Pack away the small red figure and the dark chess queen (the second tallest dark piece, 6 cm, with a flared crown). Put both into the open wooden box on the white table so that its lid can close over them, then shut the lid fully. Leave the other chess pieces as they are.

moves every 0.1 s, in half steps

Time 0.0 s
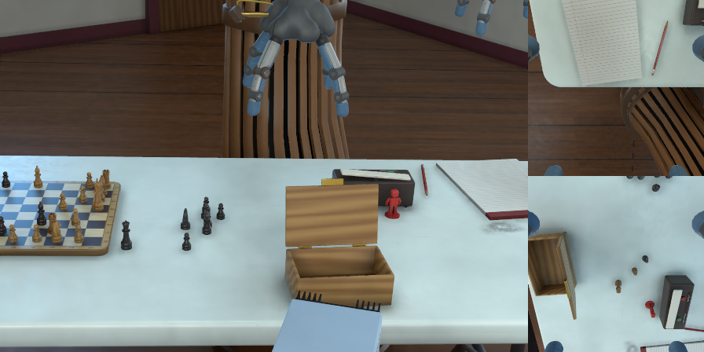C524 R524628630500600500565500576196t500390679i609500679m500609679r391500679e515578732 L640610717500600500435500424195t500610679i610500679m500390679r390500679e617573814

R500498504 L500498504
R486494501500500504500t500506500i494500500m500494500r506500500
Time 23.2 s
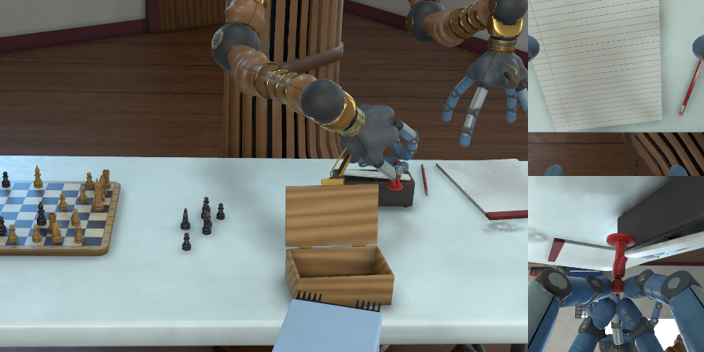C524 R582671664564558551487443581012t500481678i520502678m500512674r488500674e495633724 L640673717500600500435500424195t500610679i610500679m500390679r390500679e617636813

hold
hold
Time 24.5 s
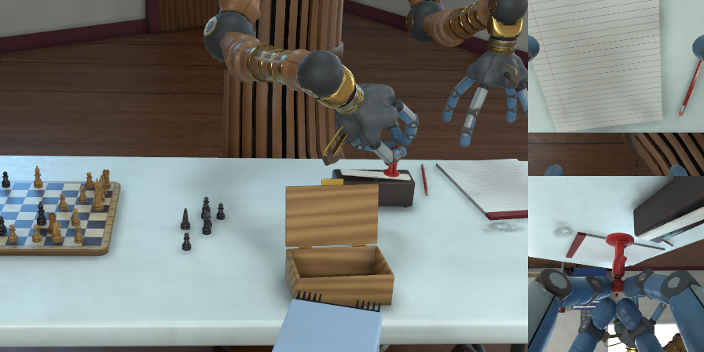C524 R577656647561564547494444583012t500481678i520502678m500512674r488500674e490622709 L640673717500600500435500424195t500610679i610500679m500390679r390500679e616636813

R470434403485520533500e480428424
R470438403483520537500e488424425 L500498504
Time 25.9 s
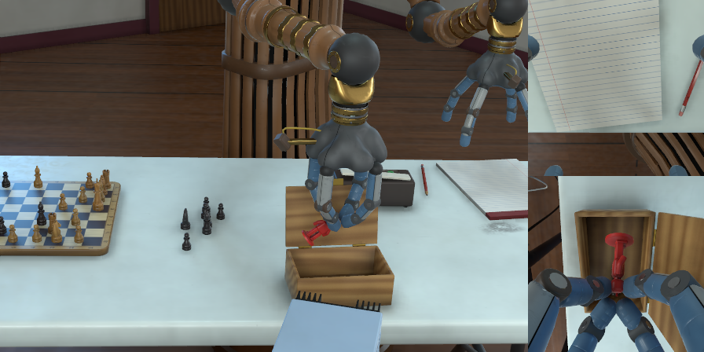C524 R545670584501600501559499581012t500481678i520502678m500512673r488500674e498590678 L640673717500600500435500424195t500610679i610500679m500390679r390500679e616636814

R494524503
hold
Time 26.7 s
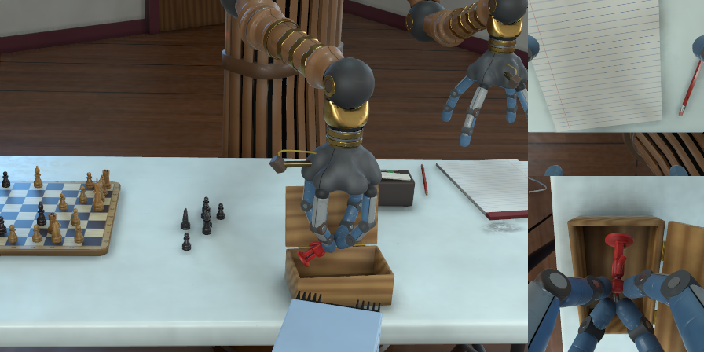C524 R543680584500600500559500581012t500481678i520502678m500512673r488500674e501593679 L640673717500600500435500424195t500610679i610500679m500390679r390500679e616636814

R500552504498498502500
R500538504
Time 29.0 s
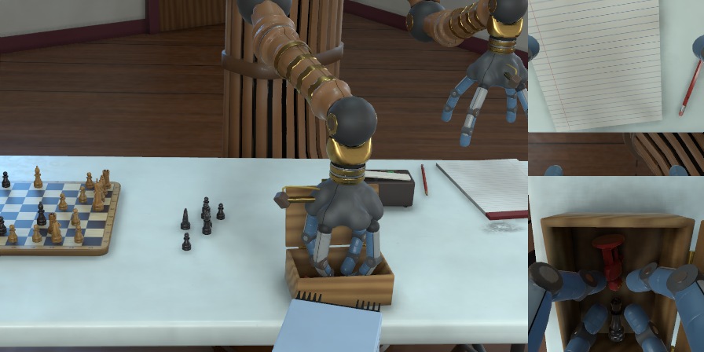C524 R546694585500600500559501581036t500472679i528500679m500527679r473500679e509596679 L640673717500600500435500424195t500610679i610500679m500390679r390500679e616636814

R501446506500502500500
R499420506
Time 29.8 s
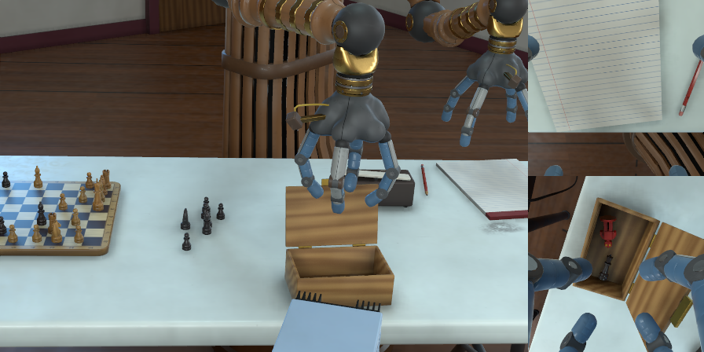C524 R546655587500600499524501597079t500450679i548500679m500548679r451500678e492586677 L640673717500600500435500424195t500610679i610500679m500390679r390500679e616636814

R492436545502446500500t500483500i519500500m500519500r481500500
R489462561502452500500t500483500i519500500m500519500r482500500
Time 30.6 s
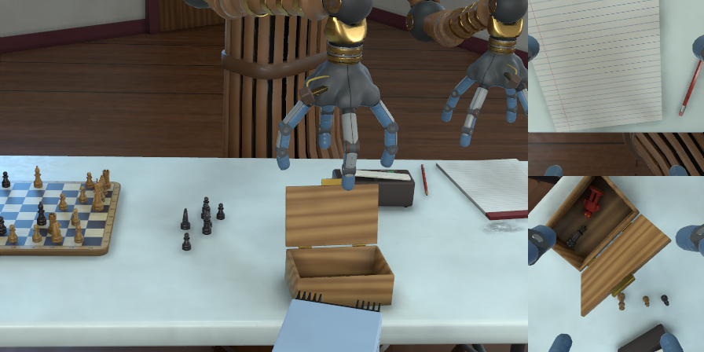C524 R543649604500600500485500599169t500406679i594500680m500595679r406500679e477589685 L640673717500600500435500424195t500610679i610500679m500390679r390500679e616636813

R500498504t500489500
Rt500492500
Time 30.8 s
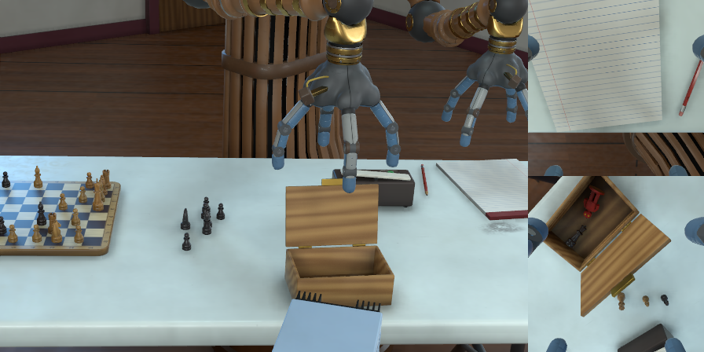C524 R543649604500600500485500599184t500398679i602500679m500602679r397500679e477589685 L640673717500600500435500424195t500610679i610500679m500390679r390500679e616636813

Rt500495500
Rt500498500m500501500
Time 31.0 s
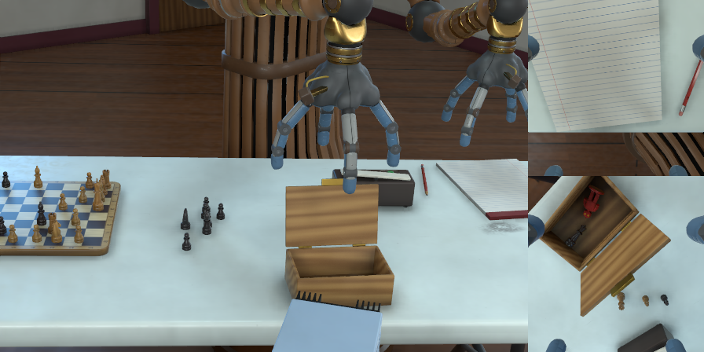C524 R543649604500600500485500599188t500395679i603500679m500603679r396500679e477589685 L640672717500600500435500424195t500610679i610500679m500390679r390500679e616636814

Rt500501500
R500500502t500501500
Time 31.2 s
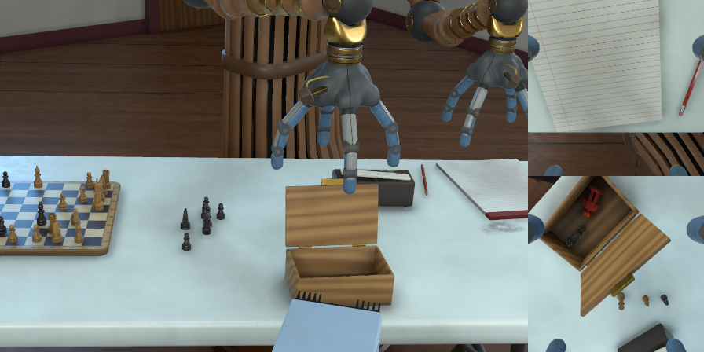C524 R543649604500600500485500599188t500396679i603500679m500604678r396500679e477589685 L640673717500600500435500424195t500610679i610500679m500390679r390500679e616636814

R500522502
R500548502500498500500e510514503
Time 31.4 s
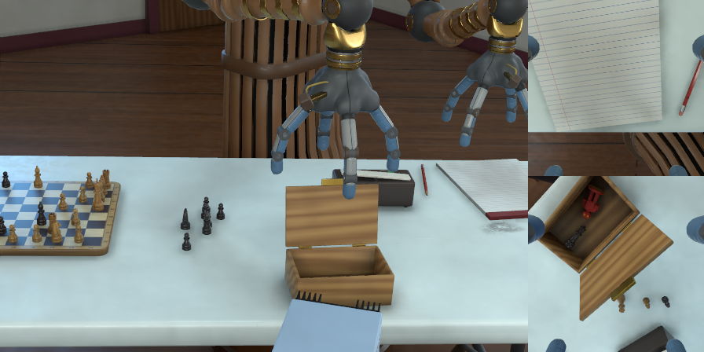C524 R543653604500600501485499599188t500396679i603500679m500604679r396500679e478589685 L640673717500600500435500424195t500610679i610500679m500390679r390500679e616636814

R500574502e513522507
R500588502498500500500t500503500i497500500m500497500r502500500e517530511
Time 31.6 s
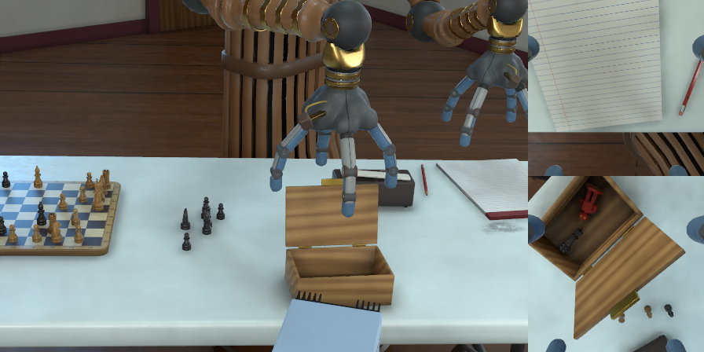C524 R543662603500600501484499599188t500396679i603500679m500604679r396500679e479592686 L640672717500600500435500424195t500610679i610500679m500390679r390500679e616636814

R500576504t500508500i491500500m500491500r508500500
R500550502t500512500i487500500m500487500r512500500
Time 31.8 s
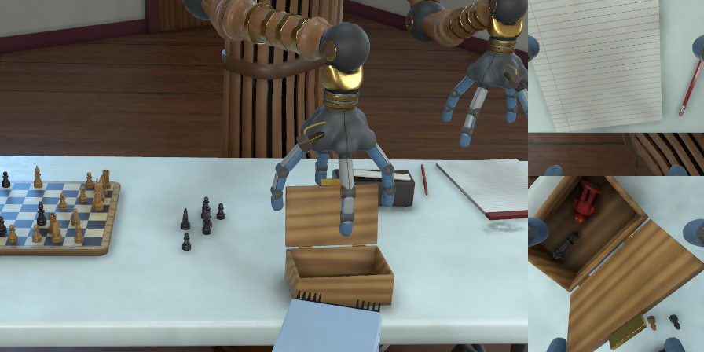C524 R543670603500600501485499599176t500402679i597500679m500597679r402500679e481595688 L640673717500600500435500424195t500610679i610500679m500390679r390500679e616636814

R500524504t500510500i488500500m500488500r511500500
R500506504t500507500i494500500m500494500r504500500
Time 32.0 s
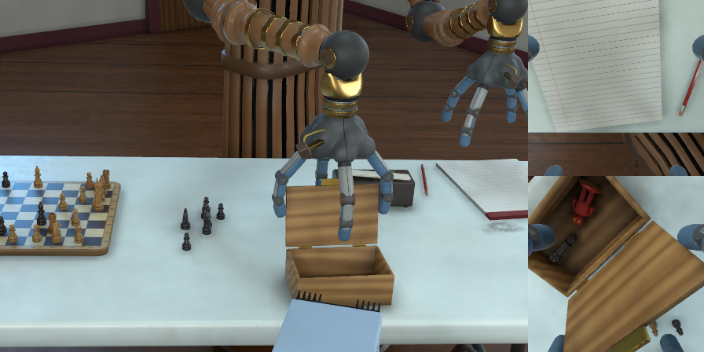C524 R543672603500600500484500599162t500409679i592500678m500590679r406500679e481596688 L640673717500600500435500424195t500610679i610500679m500390679r390500679e616636814

Rt500505500i500500501m500496500r499500500
Rt500494500i495500501m500497501r504500501
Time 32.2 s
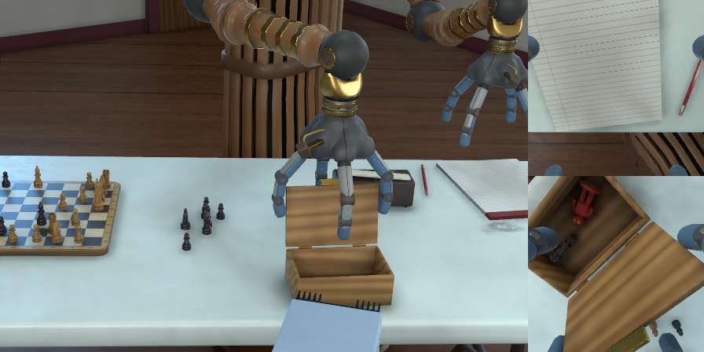C524 R543672603500600500484500599157t500412679i593500679m500588679r405500679e481596688 L640673717500600500435500424195t500610679i610500679m500390679r390500679e616636814

Rt500494500i492500501m500495501r507500501
Rt500497501i489500501m500493501r510500501
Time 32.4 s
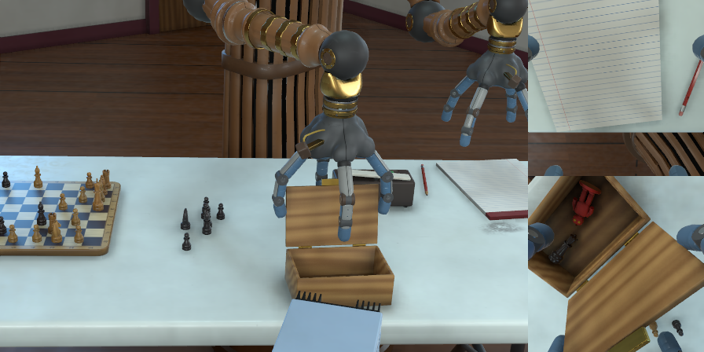C524 R543672603500600500485500599161t500406679i592500679m500586679r406500679e481596688 L640673717500600500435500424195t500610679i610500679m500390679r390500679e616636814

Rt500502500m500494500
R500498502
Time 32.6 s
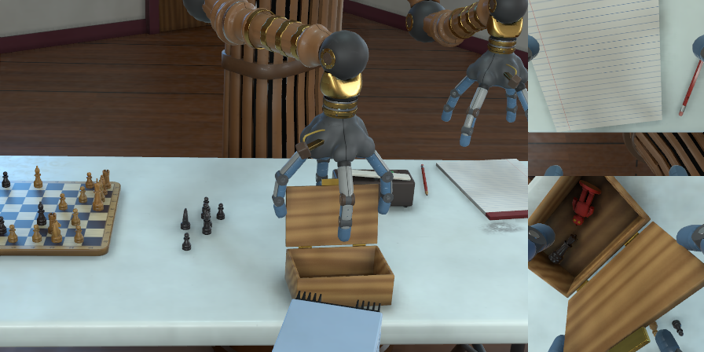C524 R543672603500600500485500599154t500408679i592500679m500581679r406500679e481596688 L640673717500600500435500424195t500610679i610500679m500390679r390500679e616636814

hold
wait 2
R501496494
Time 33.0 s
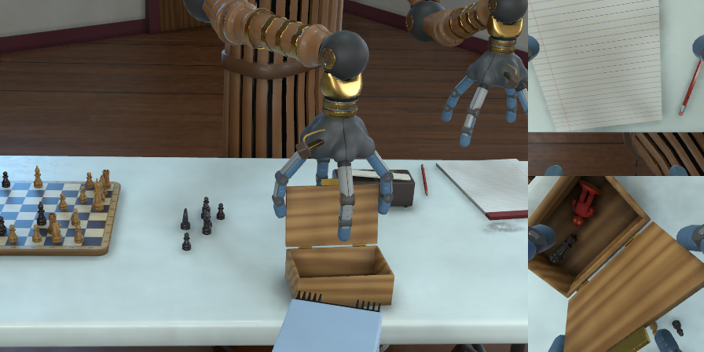C524 R543672603500600500484500599153t500408679i592501679m500581679r406500679e481596688 L640673717500600500435500424195t500610679i610500679m500390679r390500679e616636814

R503494484
R504494474
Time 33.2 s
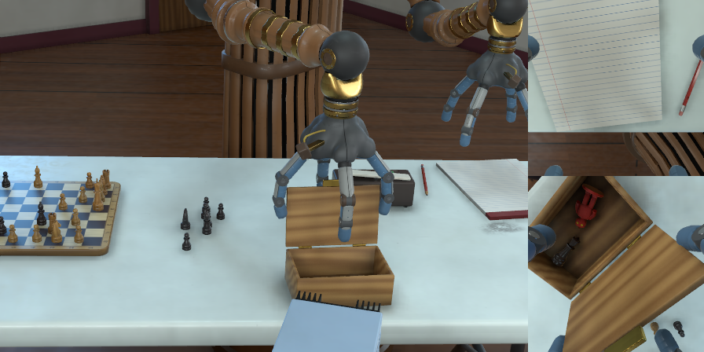C524 R543672601500600500485500599153t500408679i591501679m500581679r406501679e483595687 L640672717500600500435500424195t500610679i610500679m500390679r390500679e616636814

R507498466
R507504460
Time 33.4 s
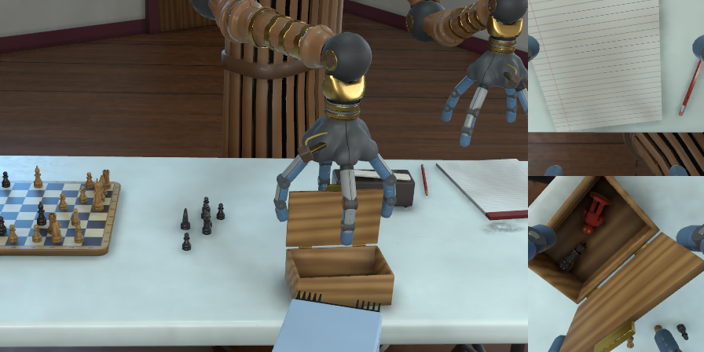C524 R544672597500600500485500599153t500408679i591501679m500581679r406501678e486593684 L640673717500600500435500424195t500610679i610500679m500390679r390500679e616636813

R508510458
R505518460
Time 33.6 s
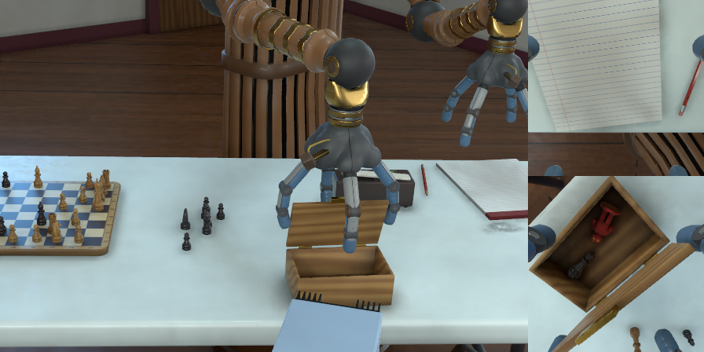C524 R544673592500600501485499599153t500408679i591500679m500581679r406500678e490591681 L640673717500600500435500424195t500610679i610500679m500390679r390500679e616636814

R505522466
R504526472
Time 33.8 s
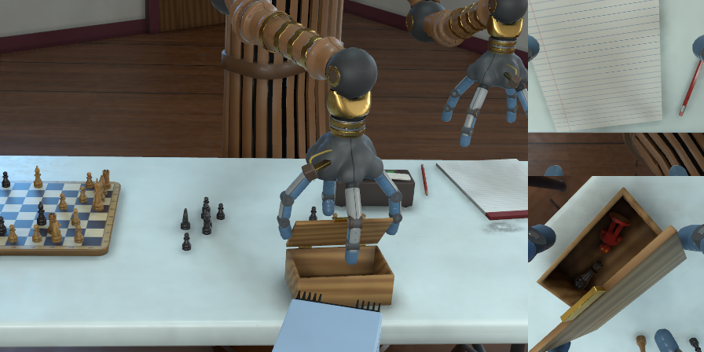C524 R545676588500600501485499599153t500408679i591500679m500581679r406500678e495590679 L640673717500600500435500424195t500610679i610500679m500390679r390500679e616636814

R504526478
R503524484
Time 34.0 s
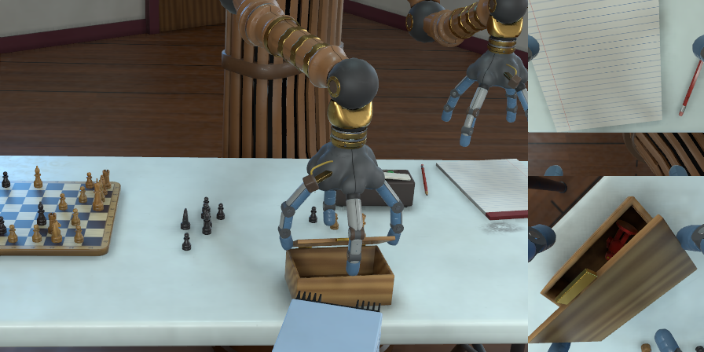C524 R545679585500600501485499599153t500408679i591500679m500581679r406500678e500590677 L640673717500600500435500424195t500610679i610500679m500390679r390500679e616636814

R501522490
R500518496
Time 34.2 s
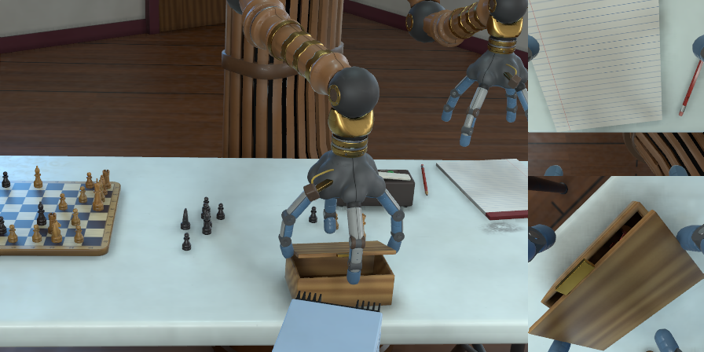C524 R546682583500600501484499599153t500408679i591501679m500581679r406500678e503590676 L640673717500600500435500424195t500610679i610500679m500390679r390500679e616636814

R500512498
R502508500
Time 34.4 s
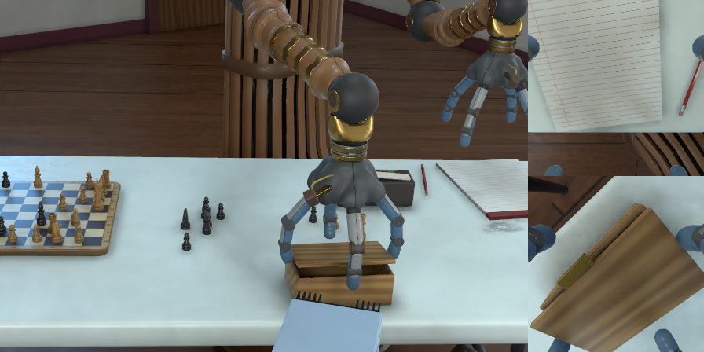C524 R546684583500600501485500599153t500408679i591501679m500581679r406500678e504590676 L640673717500600500435500424195t500610679i610500679m500390679r390500679e616636814

R500506502
R500502502
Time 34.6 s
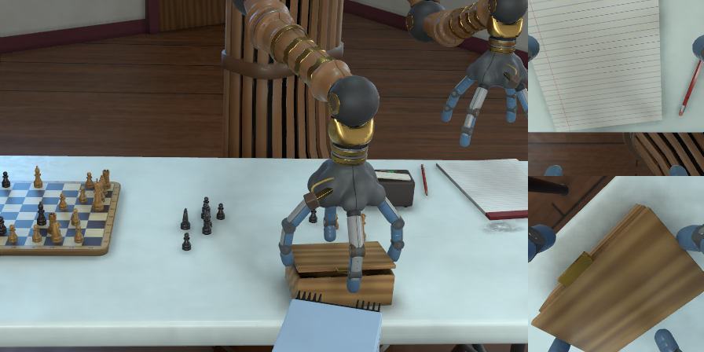C524 R546685583500600500485500599153t500408679i591500679m500581679r406500678e505590676 L640673717500600500435500424195t500610679i610500679m500390679r390500679e616636814

R500500502
hold
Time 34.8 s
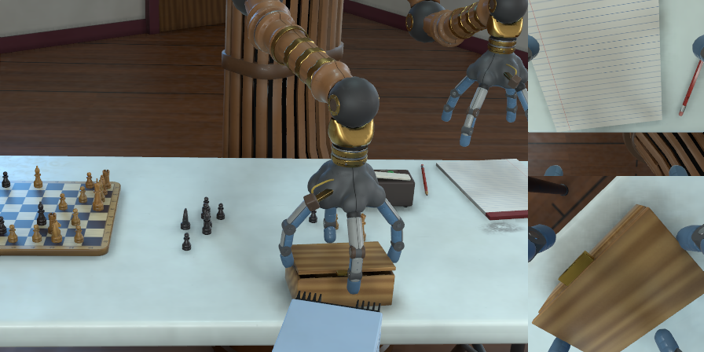C524 R546686582500600500484500599153t500408679i591501679m500581679r406500678e505590676 L640673717500600500435500424195t500610679i610500679m500390679r390500679e616636814

R500500504
hold
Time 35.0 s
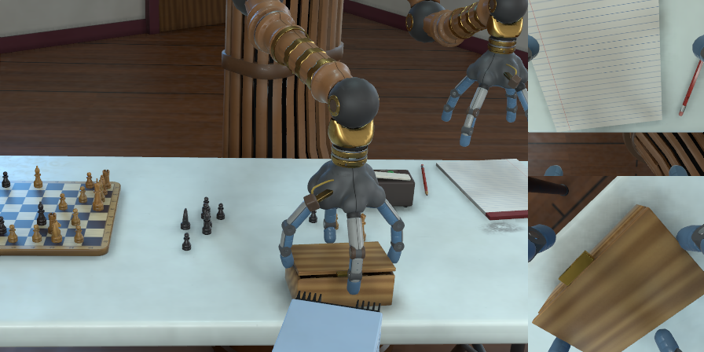C524 R546686582500600500484500599153t500408679i591501679m500581679r406500678e505590676 L640673717500600500435500424195t500610679i610500679m500390679r390500679e616636814

hold
R500498504
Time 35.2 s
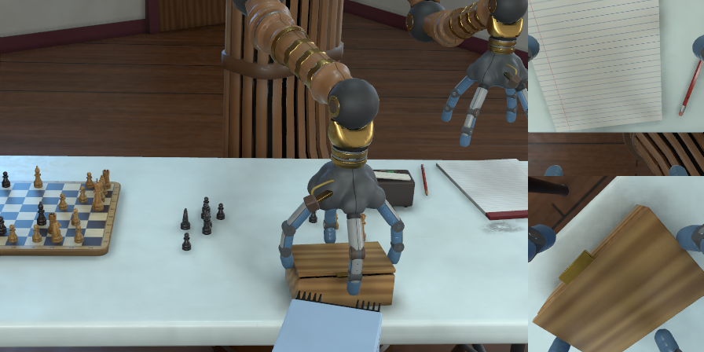C524 R546686582500600500484500599153t500408679i591500679m500581679r406500678e505590676 L640673717500600500435500424195t500610679i610500679m500390679r390500679e616636814

R500500504
hold
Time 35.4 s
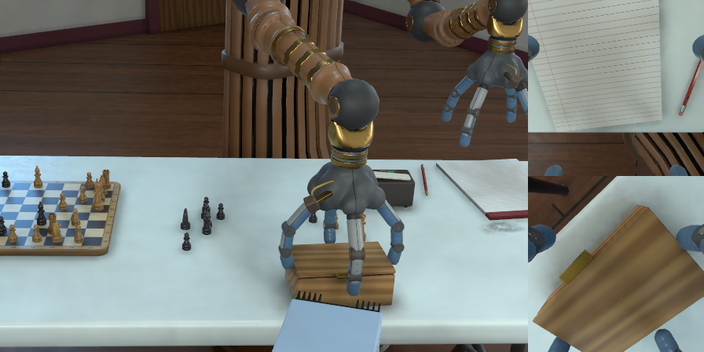C524 R546687582500600500485500599153t500408679i591500679m500581679r406500678e506590676 L640673717500600500435500424195t500610679i610500679m500390679r390500679e616636814

R500498504
R500500504
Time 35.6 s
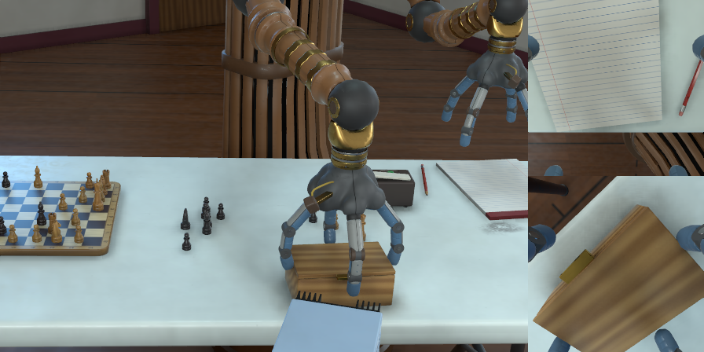C524 R546687582500600500485500599153t500408679i591500679m500581679r406500678e506590676 L640673717500600500435500424195t500610679i610500679m500390679r390500679e616636814

hold
hold
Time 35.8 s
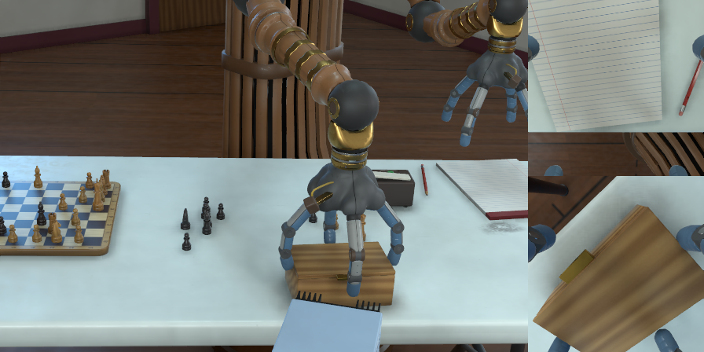C524 R546687582500600500485500599153t500408679i591500679m500581679r406500678e506590676 L640673717500600500435500424195t500610679i610500679m500390679r390500679e616636814

R500500504i491500501
R500502504t500495501i497500502m500507501r503500502
R500498504t500492501i509500502m500519501r492500502
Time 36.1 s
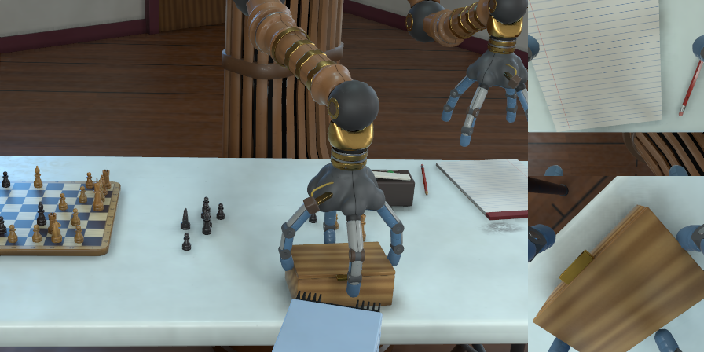C524 R546687582500600500485500599156t500407680i592500679m500582680r406500679e506590676 L640673717500600500435500424195t500610679i610500679m500390679r390500679e616636814

R500494504t500484500i514500501m500527500r487500501
R500482504i517500499m500521498r486500499
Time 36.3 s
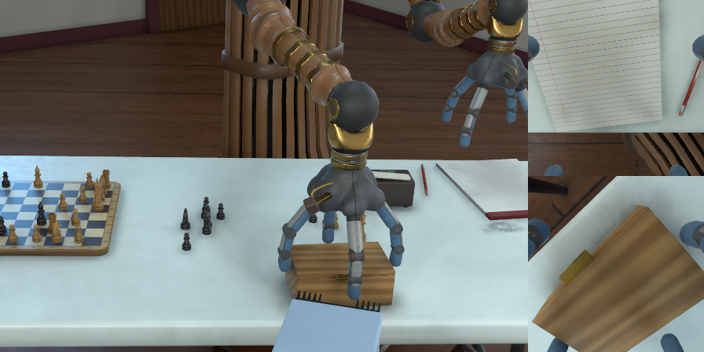C524 R546687582500600500485500599181t500398680i600500680m500599681r398500680e506590676 L640673717500600500435500424195t500610679i610500679m500390679r390500679e616636814

R499466506t500492499
R499440512t500497499i504500499m500503499
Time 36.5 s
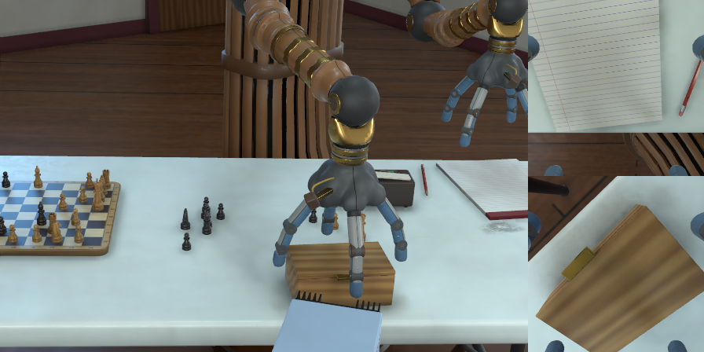C524 R546684583500600500485500599196t500391679i609500679m500609679r391500679e504590677 L640673717500600500435500424195t500610679i610500679m500390679r390500679e616636814

R498418522e458480498
R495408538t500500499
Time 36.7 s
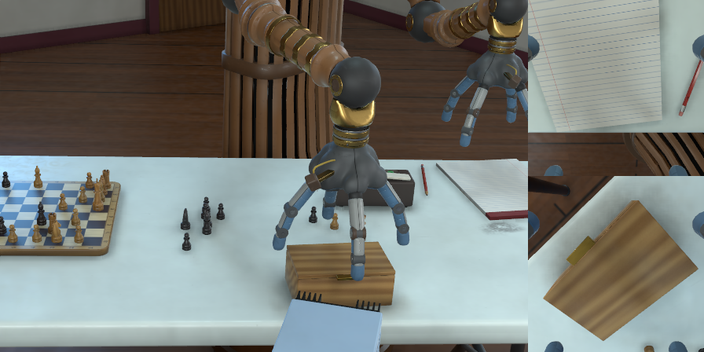C524 R546676585500600499485501599196t500390679i609500679m500610679r391500679e498589677 L640673717500600500435500424195t500610679i610500679m500390679r390500679e616636814

R494408552
R493424560
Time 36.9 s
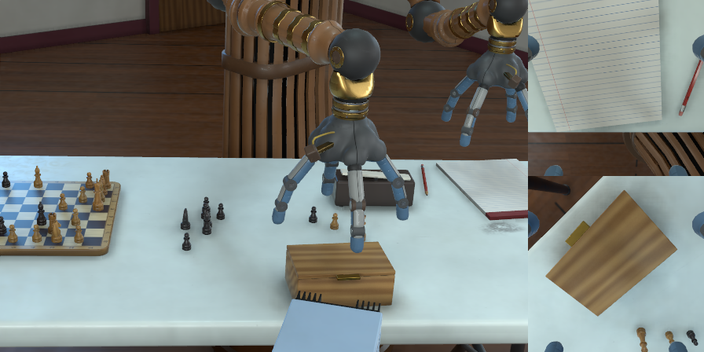C524 R545665590500600499485501599196t500390678i609500679m500610679r390500679e489588680 L640673717500600500435500424195t500610679i610500679m500390679r390500679e616636814

R493442556
R496462546
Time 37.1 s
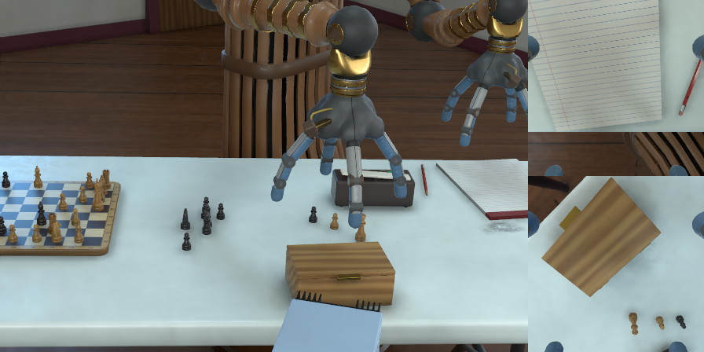C524 R544659596500600498485502599196t500390678i609500679m500610679r390500679e484589682 L640672718500600500435500424195t500610679i610500679m500390679r390500679e616636814

R497476532
R498488518
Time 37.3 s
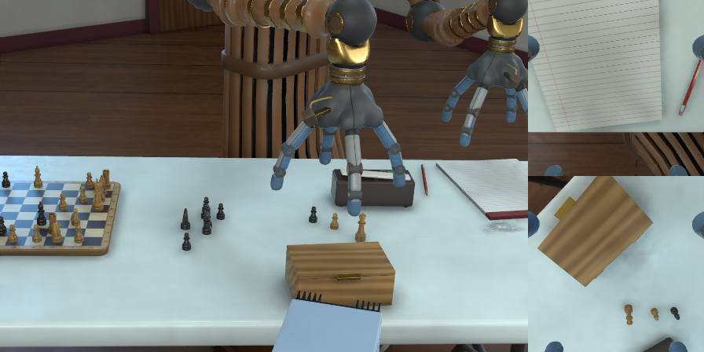C524 R544656599500600499485501599196t500390678i609500679m500610679r390500679e481590684 L640673717500600500435500424195t500610679i610500679m500390679r390500679e616636814

hold
hold
